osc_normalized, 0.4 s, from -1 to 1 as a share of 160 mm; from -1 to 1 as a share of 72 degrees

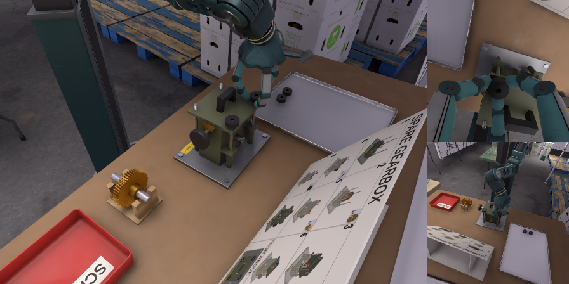R 331 -358 162, 0 0 -100, -87 -50 0, 23, tips 0 -20 152, 18 10 152, -16 9 152. Base. Camera 120 -893 571, 14 69 -70, 98 -19 1

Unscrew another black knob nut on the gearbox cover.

[-0.006, 0.001, 0.000, 0.000, 0.000, 0.000, 0.67, 0.000, -0.169, 0.088, 0.207, 0.119, 0.145, -0.202, 0.108, 0.140, 0.000, 0.000, 0.000]
